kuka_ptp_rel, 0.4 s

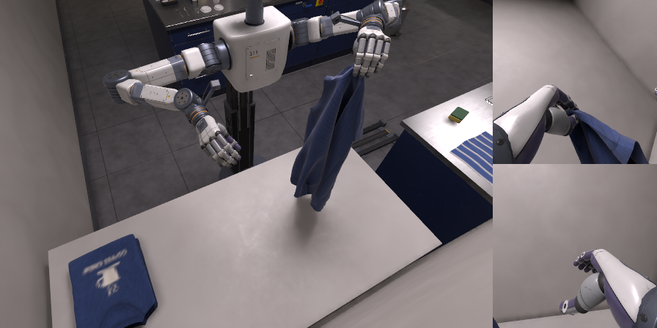R joints -39 89 52 127 38 -35 98, 558 -333 582, 67 47 -57, 74 -41 53, 78, tips 15 1 124, 21 93 125, 4 93 125, -13 93 122, -27 94 107. L joints 118 40 -84 99 72 -29 41, 598 1 764, 55 -54 -64, -45 45 -77, 0, tips 14 -49 120, 19 -58 125, 4 -59 125, -12 -52 122, -28 -55 109. Torso joints 869. Base. Camera 997 -526 1183, -52 27 -81, 46 89 0

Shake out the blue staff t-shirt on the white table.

R: PTP_REL {A1 0.04, A2 -0.47, A3 0.14, A4 0.04, A5 0.43, A6 0.10, A7 -0.64}
R: GRIP(77.8)
L: PTP_REL {A1 0.11, A2 -0.17, A3 0.08, A4 0.07, A5 -0.23, A6 -0.23, A7 0.29}
